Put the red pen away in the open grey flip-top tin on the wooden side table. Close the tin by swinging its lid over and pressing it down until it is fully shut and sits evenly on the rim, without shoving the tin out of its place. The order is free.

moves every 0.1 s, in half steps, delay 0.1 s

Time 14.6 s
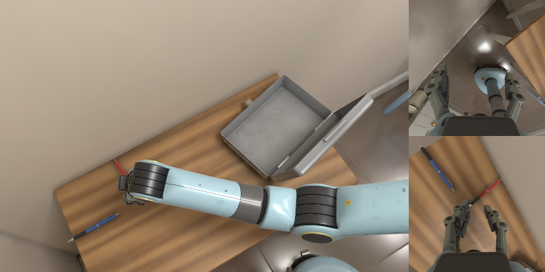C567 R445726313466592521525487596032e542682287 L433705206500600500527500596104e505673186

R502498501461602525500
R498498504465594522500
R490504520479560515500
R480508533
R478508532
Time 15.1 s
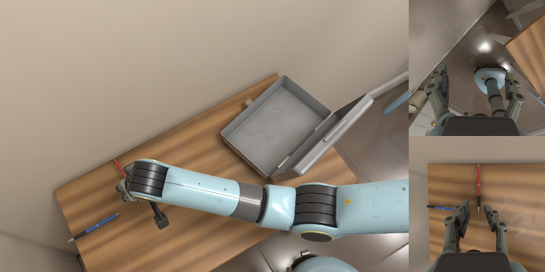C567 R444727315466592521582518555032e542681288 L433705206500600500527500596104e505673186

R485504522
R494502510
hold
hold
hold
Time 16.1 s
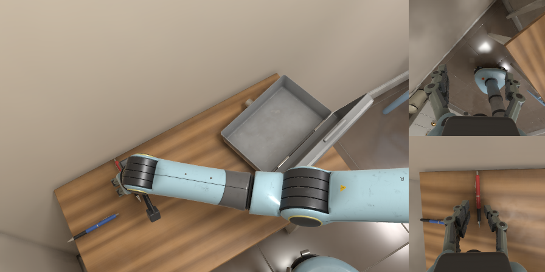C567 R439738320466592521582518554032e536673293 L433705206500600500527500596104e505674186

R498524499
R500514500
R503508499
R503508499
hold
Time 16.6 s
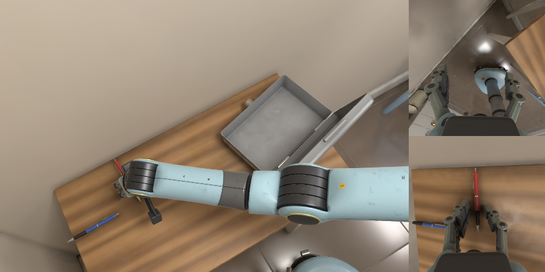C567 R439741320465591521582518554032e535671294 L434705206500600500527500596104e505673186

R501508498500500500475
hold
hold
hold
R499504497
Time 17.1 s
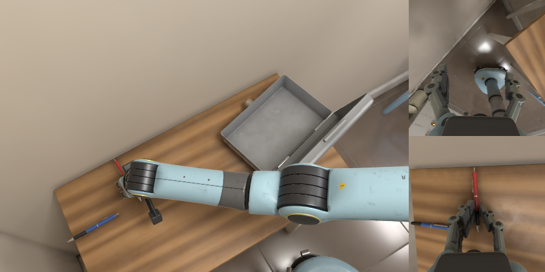C567 R439741320466591521582518554010e535671294 L433705206500600500527500596104e505674186

hold
R501502498499500502497
R502486496499500502497
R503468497
R502448501
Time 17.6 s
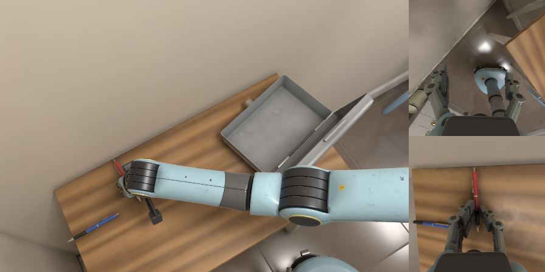C567 R439738319465591521582519554010e537674293 L433705206501600500527500596104e505674186

R503446503
R503464503
hold
L501500498
hold
hold
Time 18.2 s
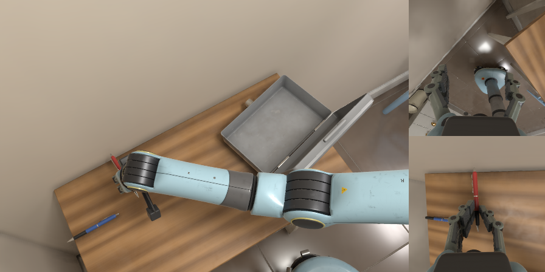C567 R440731320465591521582519554010e538676293 L433705206500600500527500596104e505674186

hold
R500496500
hold
hold
R501498498
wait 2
R513488495504494500500
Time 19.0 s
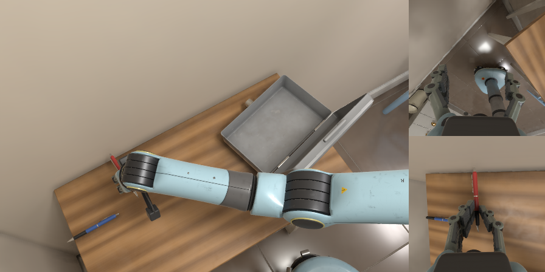C567 R440731320465591521582519554010e538676292 L433705206500600500527500596104e505674185

R527474492510488497500
R542460487514482497500
R554448485516476498500
R565442484518472499500
R571438486520470498500 L502498501
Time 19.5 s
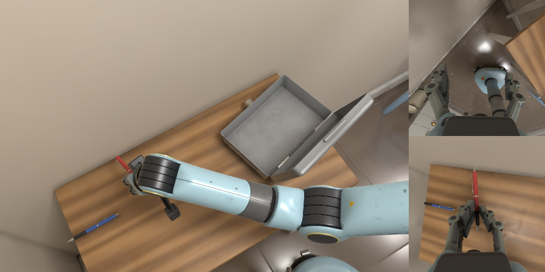C567 R451719317461588525570511570010e549689286 L433705206501600500527500596104e505673185

R575436490520470498500
R577434497519470497500
R580438505519468497500
R580444511519468497500
R581452514519468497500
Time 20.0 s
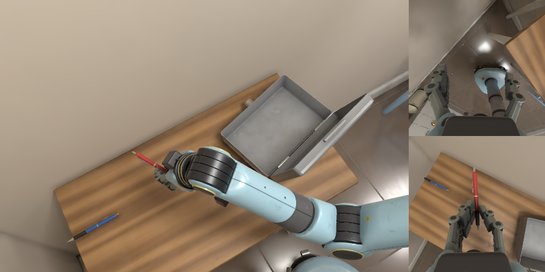C567 R472702317453584528547497588010e562699282 L433705206501600500527500596104e505673186

R582456516519470497500
R584460517519470497500
R584464517519468495500
R584472522520468493500
R583482525518468492500
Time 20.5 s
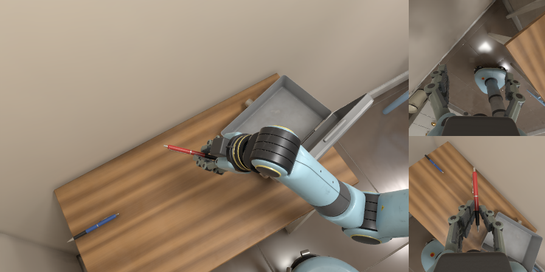C567 R494692323446579528519480596010e576706293 L433705206501600500527500596104e505674185

R581498529515468489500
R581510529511468483500
R574522530507470479500
R566530534503470477500
R559538540495470476500
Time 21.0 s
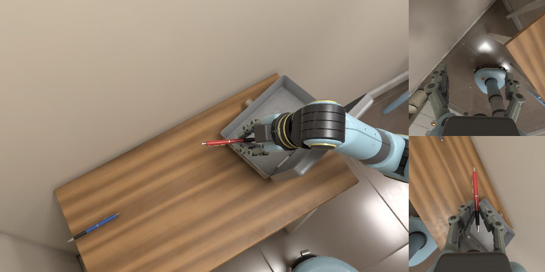C567 R513695331450584521488469594010e602699328 L433705206501600500527500596104e505674186

R555544544488472476500
R549550548484474476500
R543552552481476479500
R541556552477476482500
R541562552475478483500
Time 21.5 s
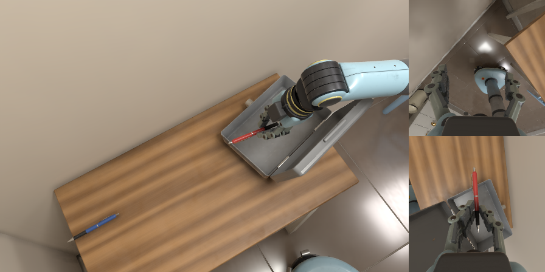C567 R525709344466594499461487591010e623670355 L433705206500600500527500596104e506674186

R541568552473478487500
R541572552473480493500
R539576546476484496500
R534576538481488499500
R523568523489492500500
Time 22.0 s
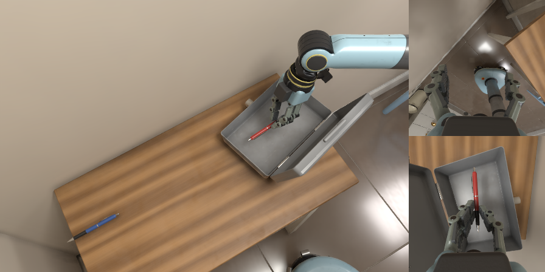C567 R535729357476593472446511584010e626667355 L434705206500600500527500596104e506674186

R511558509496498500500
R503544503500500500500
R502532501503500499518
R502516501
hold
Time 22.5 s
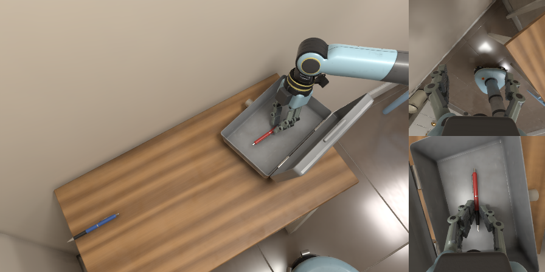C567 R537740359476592470445512583022e625675350 L433705206500600500527500596104e506674186

hold
R500500500
hold
hold
hold
R502476501500500500540
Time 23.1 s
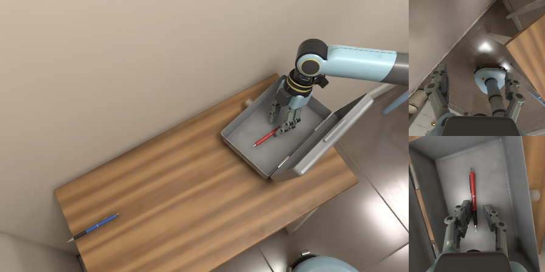C567 R537740359476593471445512583028e625675350 L433705206500600500527500596104e506674186

R502450501500500500540
R503428497499498497540
R501416492498496495536
R501410483497494490500
R500406474496492488500
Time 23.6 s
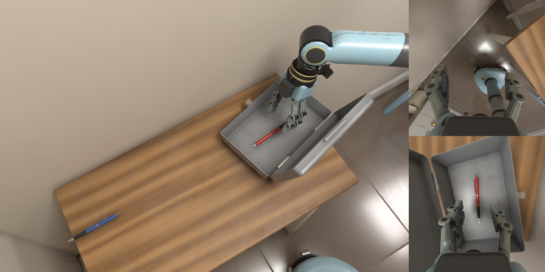C567 R537724358479593470444514582069e626661359 L433705206500600500527500596104e505674186

R501402466497492486500
R505402461497490486500
R511406457498490484500
R519412454498490484500
R528422442498488484500
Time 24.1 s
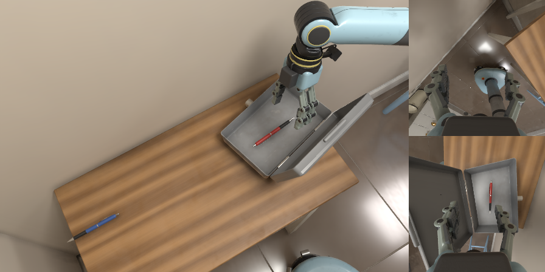C567 R539699348494595468440522577072e621653363 L433705206500600500527500596104e506674186

R540438434499486480500
R553476433504484480500
R560514438508482480500
R554542457509486484500
R541554480511490489500
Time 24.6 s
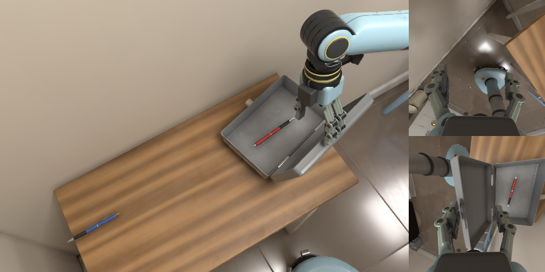C567 R552692332513596474434528570072e621656362 L433705206500600500527500596104e506674186

R530552495509492493500
R521540502506494496500
R512520503
R504506502503498499500
hold
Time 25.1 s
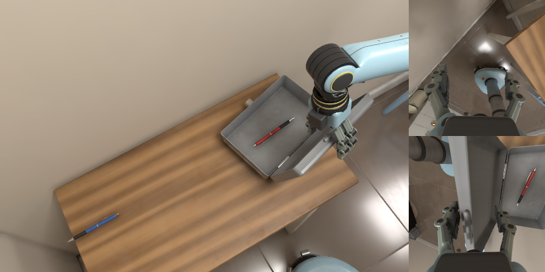C567 R558702332519596481432527568072e623659360 L433705206500600500527500596104e505674186

hold
R488488514499502502500
R473478528498502506500
R466476540497502507500
R467478545498502510500
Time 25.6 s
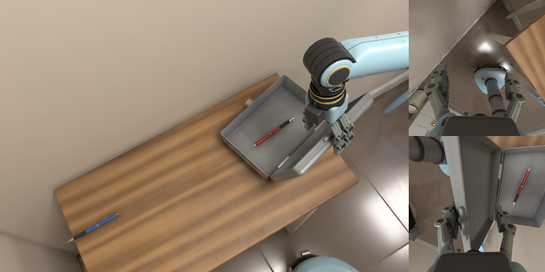C567 R554699336516597480432526568072e621660360 L433705206500600500527500596104e506674186

R466480546500502511500
R464484546499502513500
R457496547499506513500
R452512549499508513500
R451530547499508513500
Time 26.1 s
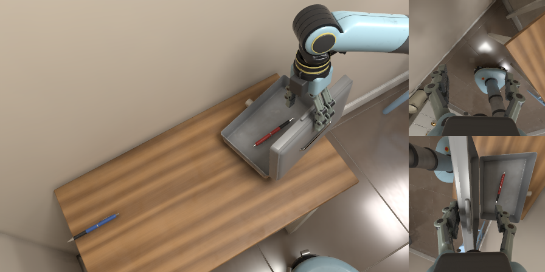C567 R543696348506597477432520570072e615663360 L434705206500600500527500596104e506674186

R452544543502510512500
R457550541503510508500
R462552540505510504500
R466554536507506503500
R472552532512500503500
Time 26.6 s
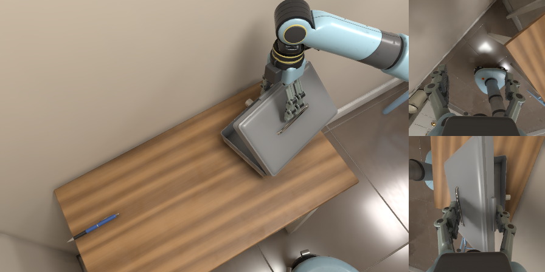C567 R531707358498597477436516575072e607673354 L433705206500600500527500596104e506674186

R477540525516494502500
R480524522518490503500
R482514518517488505500
R482508518517488507500
R482506518516490509500
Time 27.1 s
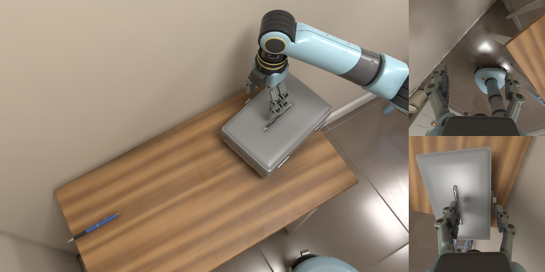C567 R524716366495599490431504572072e599681348 L433705206500600500527500596104e506674186

R481504516514490508500
R482504512512490507500
R482504512512492507500
R486506514512492507500
R487510512512492507500
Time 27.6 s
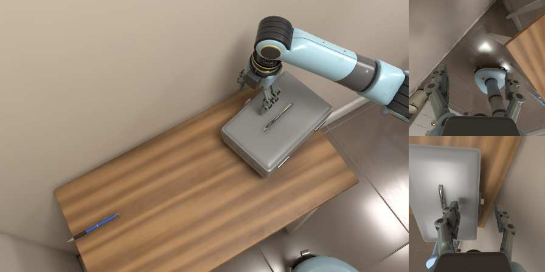C567 R519718370489599501425491565072e598683346 L433705206500600500527500596104e506674186

R491516507
R495520502503498503500
hold
R500504500502500501500
R500504500
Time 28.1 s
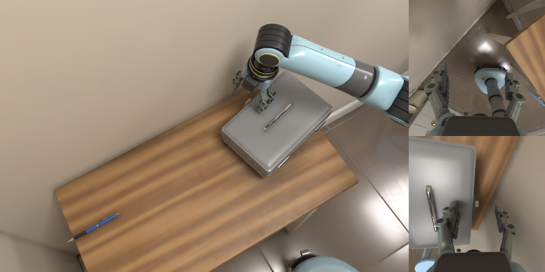C567 R517721371486599504423486562072e598685344 L434705206500600500527500596104e506674186

hold
R500500500
R502482501
R503460499499500502532
R509440495
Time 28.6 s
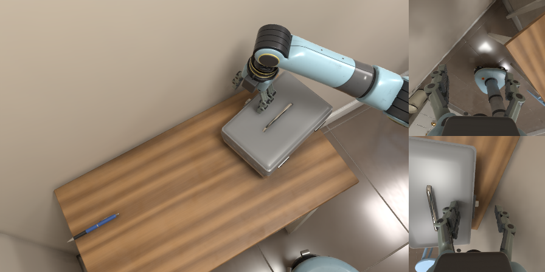C567 R517719371486599505423486562072e599683346 L433705206501600500527500596104e505674186

R513430488
R518426477
R524432467
R525446465498498499500
R522460472
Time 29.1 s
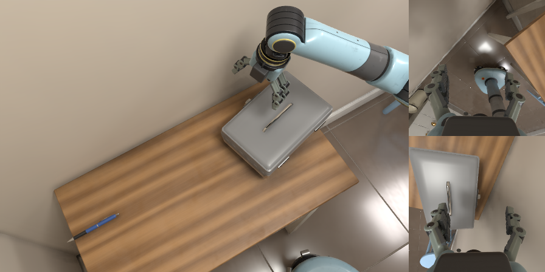C567 R522701366485599505423485562104e603675353 L433705206501600500527500596104e505674186

R513478484
R505492493
hold
hold
hold
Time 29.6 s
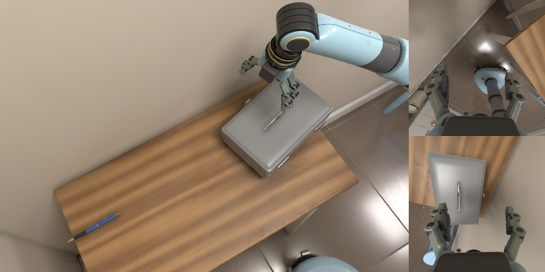C567 R524697363485599504423486562104e605673354 L433705206500600500527500596104e505674186

hold
hold
hold
hold
hold
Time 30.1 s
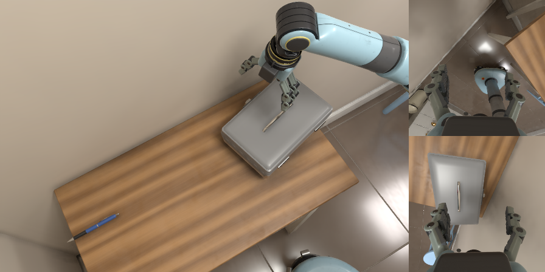C567 R524697363485599504422486562104e605673354 L433705206500600500527500596104e506674186

hold
hold
hold
hold
hold
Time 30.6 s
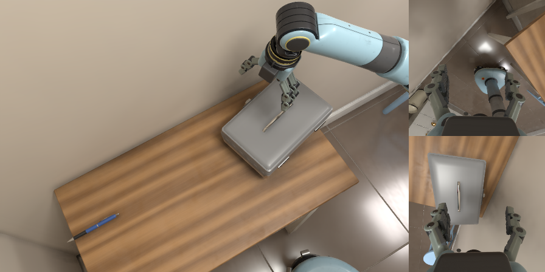C567 R524697363485599504422486562104e605673354 L433705206500600500527500596104e506674186

done
